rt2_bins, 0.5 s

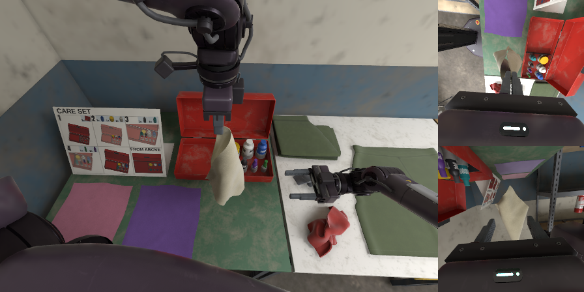R 467 -115 198, -26 96 -9, -96 -27 0, 70. L 407 109 451, 0 0 -100, 97 26 0, 2. Base. Head 17 52. Camera 128 21 758, 59 18 -79, 30 -96 0

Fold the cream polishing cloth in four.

0 128 128 128 128 128 128 92 128 128 128 128 128 128 255 128 128 128 128 128
